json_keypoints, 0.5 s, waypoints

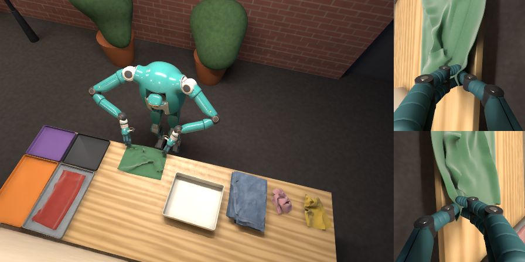R 462 -147 838, 62 35 -70, 74 1 67, 0, tips 0 -5 146, 12 2 146, -12 7 148. L 459 156 836, 63 -34 -70, -75 0 -67, 0, tips 0 4 146, 12 -5 147, -12 -5 147. Base. Camera 1099 491 2483, -48 -7 -87, -23 97 5
{"right": {"points": [387.4, -189.1, 922.1, 454.9, -147.3, 831.6, 469.8, -147.2, 845.0], "thumb": [0.0, -5.5, 146.4], "index": [11.5, 2.0, 145.6], "middle": [-11.5, 7.1, 147.7]}, "left": {"points": [383.5, 197.0, 920.4, 451.4, 156.1, 829.8, 466.3, 156.2, 843.1], "thumb": [0.0, 4.1, 146.2], "index": [11.5, -4.6, 146.9], "middle": [-11.5, -5.0, 147.2]}, "base": [0.0, 0.0, 0.000]}

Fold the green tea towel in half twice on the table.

{"right": {"points": [406.9, -190.2, 1008.2, 474.7, -148.5, 917.8, 489.8, -148.4, 931.6], "thumb": [0.0, 22.8, 127.9], "index": [11.5, -16.3, 134.5], "middle": [-11.5, -16.3, 135.0]}, "left": {"points": [402.3, 196.2, 1002.8, 471.0, 155.2, 912.9, 485.8, 155.3, 926.3], "thumb": [0.0, -23.9, 128.0], "index": [11.5, 16.3, 135.5], "middle": [-11.5, 17.8, 135.0]}, "base": [0.2, 0.0, 0.000]}
